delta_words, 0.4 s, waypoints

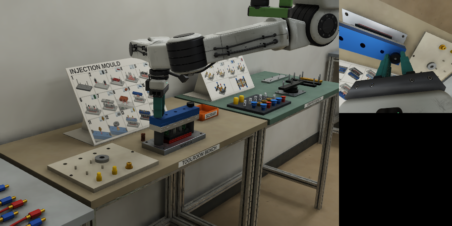R -28 432 1397, 0 100 0, -18 0 -98, 29. Base. Camera 570, 1 30 96, 100 -2 0

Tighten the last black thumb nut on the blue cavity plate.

R right 0 cw 53 close 14 B500500500
